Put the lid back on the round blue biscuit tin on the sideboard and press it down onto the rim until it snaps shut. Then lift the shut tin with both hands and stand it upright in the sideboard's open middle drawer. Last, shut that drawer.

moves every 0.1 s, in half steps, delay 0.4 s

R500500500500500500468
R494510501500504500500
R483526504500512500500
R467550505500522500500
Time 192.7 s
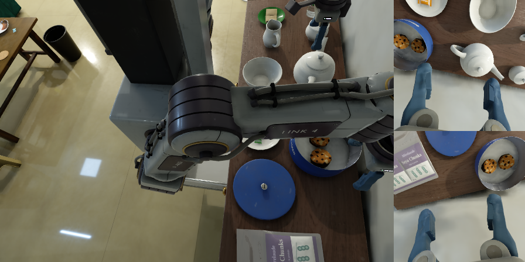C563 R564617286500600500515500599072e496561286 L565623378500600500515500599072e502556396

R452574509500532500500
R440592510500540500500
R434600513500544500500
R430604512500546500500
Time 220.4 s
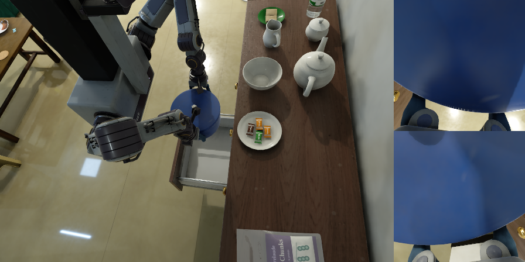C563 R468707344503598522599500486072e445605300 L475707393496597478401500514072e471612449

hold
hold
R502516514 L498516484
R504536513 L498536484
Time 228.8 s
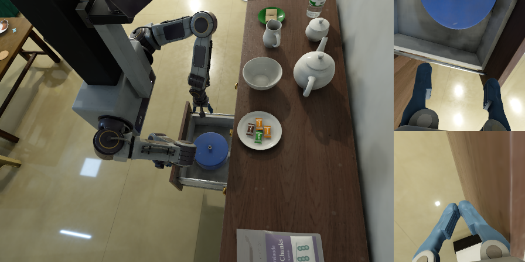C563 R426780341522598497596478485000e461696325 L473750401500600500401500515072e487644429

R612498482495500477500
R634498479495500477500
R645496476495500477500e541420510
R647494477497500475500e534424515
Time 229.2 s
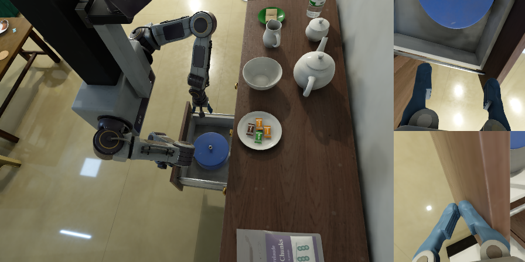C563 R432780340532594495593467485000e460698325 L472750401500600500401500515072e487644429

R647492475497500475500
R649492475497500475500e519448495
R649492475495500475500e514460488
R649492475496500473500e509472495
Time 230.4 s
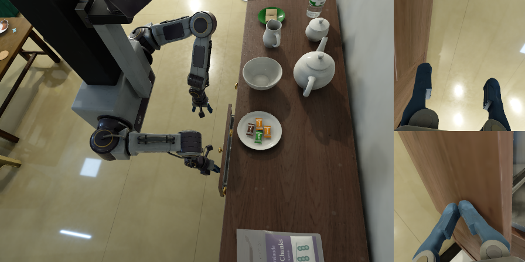C563 R492780330564577490576436488000e470677326 L472750401500600500401500515072e487644429

hold
hold
hold
hold
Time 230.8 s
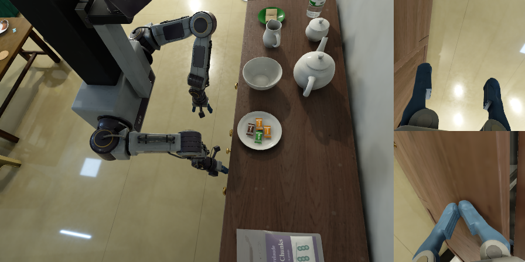C563 R501779329568573490572432489000e470677326 L472750401500600500401500515072e487644429

R519496497
R523496497
R527496496
R525496495
R523496495
R521496497
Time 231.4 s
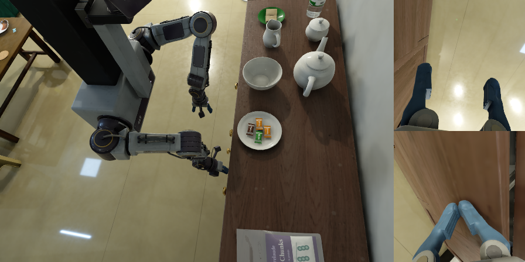C563 R501779329568573490572431489000e470677326 L472750401500600500401500515072e487644429

R521496497
R521496497
R523496497
R521496497
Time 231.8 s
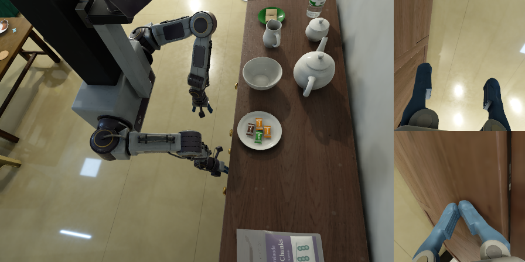C563 R504779329568573490572431489000e470677326 L472750401500600500401500515072e487644429

R521496497
R519496497
R521496497
R523496495
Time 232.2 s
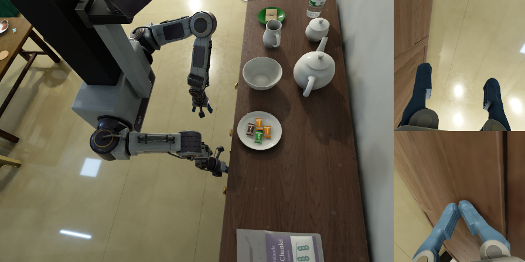C563 R505779328568572490572431489000e470677326 L472750401500600500401500515072e487644429

R527496496
R529496496
R508496499
hold
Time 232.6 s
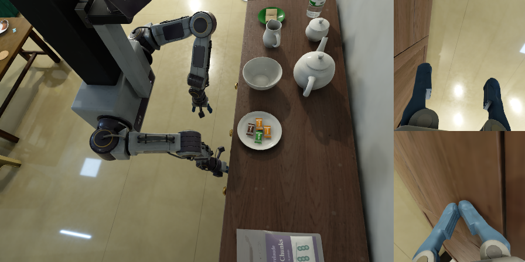C563 R506779328568573490572431489000e470677326 L472750401500600500401500515072e487644429

hold
hold
hold
R510498499500500500500
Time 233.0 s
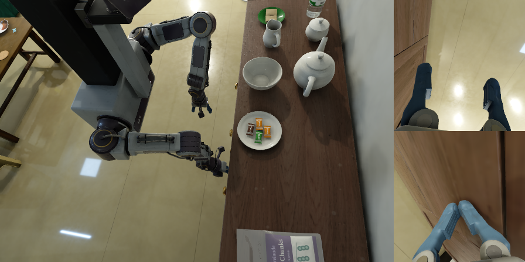C563 R506779328568572490572431489000e470677326 L472750401500600500401500515072e487644429

R498494500500500498540
R477488503500500498540
R448480509500500500540
R419472513500500500540
R403468516500500500540
R401464516500500500540e500504474
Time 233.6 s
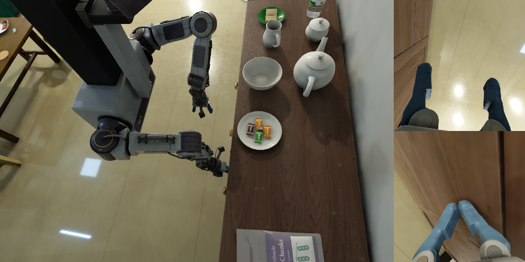C563 R506779328568572490571431489000e470677326 L472750401500600500401500515072e487644429

R411464516500500500540e493518465
R423470513500500500536
R446478510
R471488506
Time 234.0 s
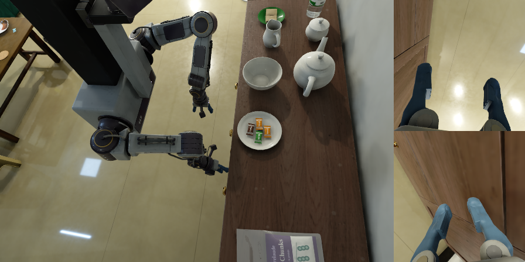C563 R497776329568572489571431489023e471675324 L473750401500600500401500515072e487644429

hold
hold
R498500502
hold
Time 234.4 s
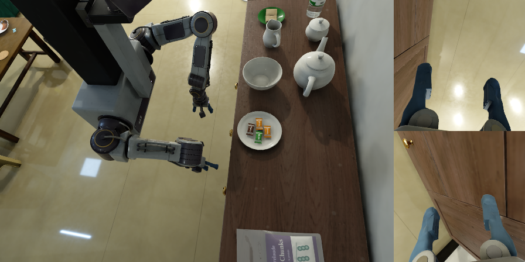C563 R481769332568572489572431489063e470678317 L473750401500600500401500515072e487644429

hold
hold
hold
hold
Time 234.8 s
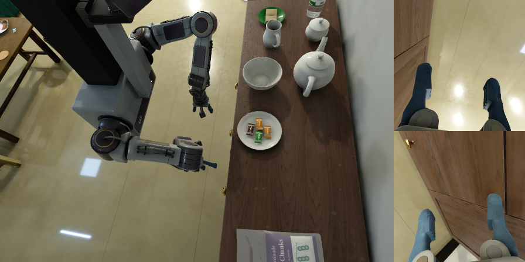C563 R480769332568572489571431489072e469680316 L473750401500600500401500515072e487644429

hold
hold
hold
hold
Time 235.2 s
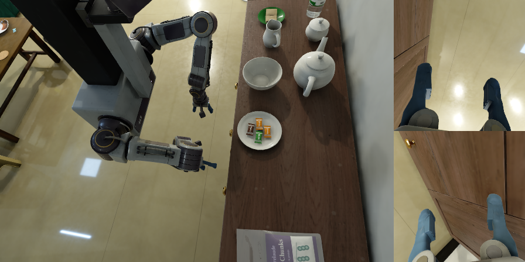C563 R480769332568572489571431489072e469680316 L473750401500600500401500515072e487644429

hold
hold
hold
hold
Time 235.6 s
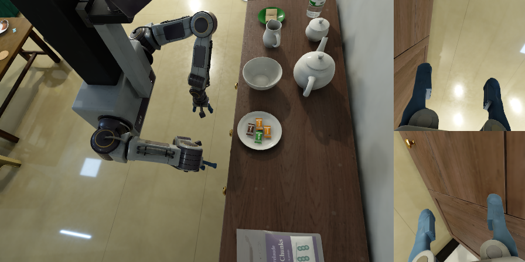C563 R480769332568572489571431489072e469680316 L473750401500600500401500515072e487644429

done
